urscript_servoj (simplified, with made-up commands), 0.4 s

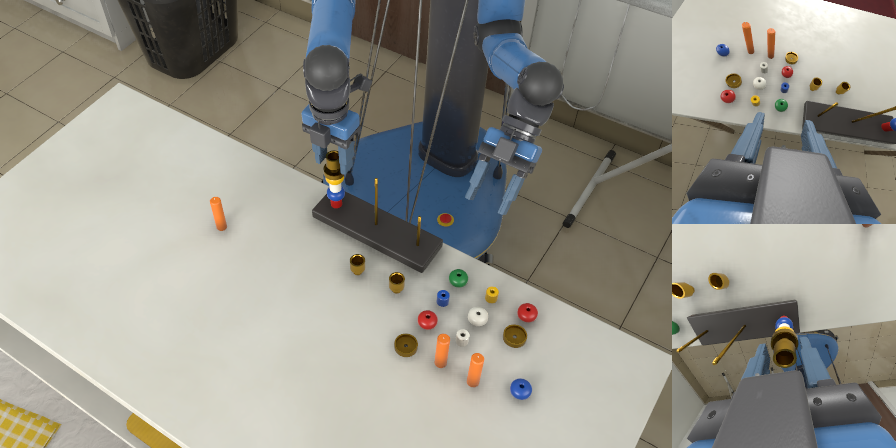R joints -39 52 49 1 -101 30, 561 184 156, -1 1 -100, 17 -99 -1, 45. L joints 46 -4 122 27 -82 -34, 453 459 149, 70 9 -71, 13 -99 0, 54. Torso joints 667. Camera 1276 889 1217, -44 -44 -78, -67 74 -4
right: servoj([-0.6888, 0.9023, 0.8629, 0.0118, -1.7699, 0.5204])
right: rq_move(133)
left: servoj([0.8016, -0.0618, 2.1339, 0.4632, -1.4225, -0.5854])
left: rq_move(108)
set_torso([0.667])

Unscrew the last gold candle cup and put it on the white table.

right: servoj([-0.6881, 0.9021, 0.8640, 0.0126, -1.7707, 0.5188])
right: rq_move(146)
